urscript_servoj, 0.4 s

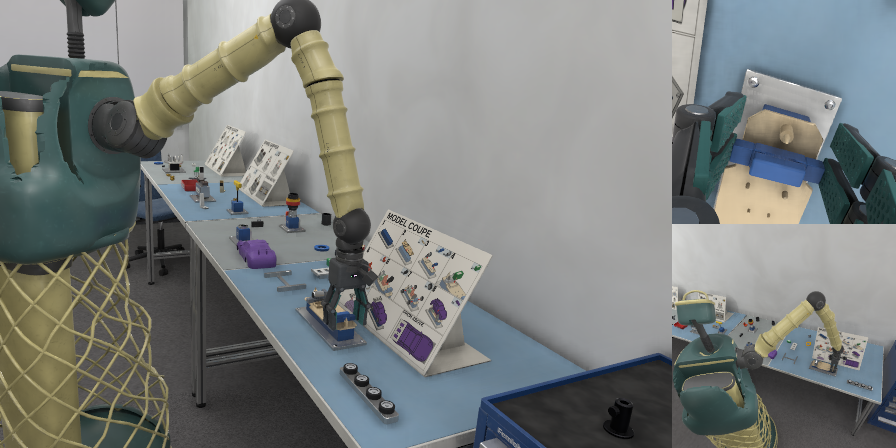R joints 159 50 -73 108 22 -21 21, 172 -853 912, 0 1 -100, -86 50 0, 68. Torso joints 756. Base. Camera -867 -1480 1472, 81 52 -26, 55 -83 6
servoj([2.7701, 0.8698, -1.2669, 1.8832, 0.3839, -0.3608, 0.3634])
rq_move(101)
set_torso([0.756])
set_base([0.000, 0.000, 0.0000])

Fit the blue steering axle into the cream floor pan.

servoj([2.7664, 0.8769, -1.2638, 1.8783, 0.3832, -0.3604, 0.3637])
rq_move(128)
set_base([0.000, 0.000, -0.0002])
